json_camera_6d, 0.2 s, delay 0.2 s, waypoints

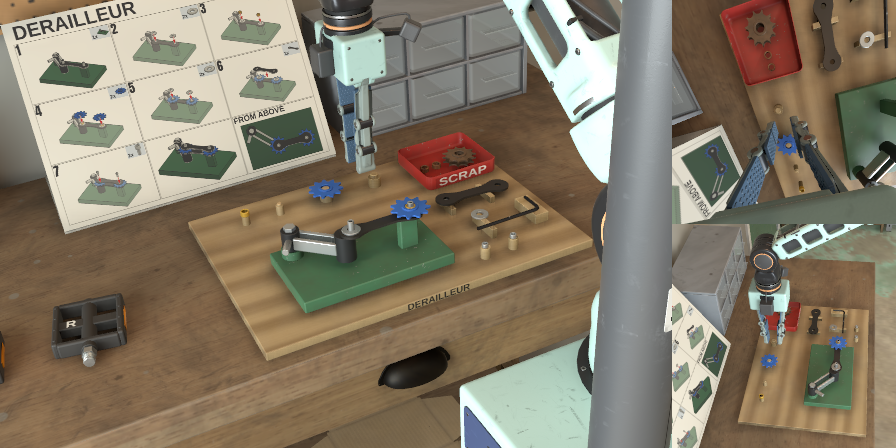R 32 -100 1273, 9 84 54, 40 46 -79, 25. Base. Camera 1555, -9 -84 -53
{"arm": {"position": [0.032, -0.100, 1.273], "rotation": [0.914, -0.284, 0.289, 0.395, 0.464, -0.793], "gripper": 0.025}, "base": [0.000, 0.000, 0.000]}

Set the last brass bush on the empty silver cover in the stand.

{"arm": {"position": [-0.059, -0.070, 1.249], "rotation": [0.913, -0.286, 0.291, 0.398, 0.461, -0.794], "gripper": 0.025}, "base": [0.000, 0.000, 0.000]}
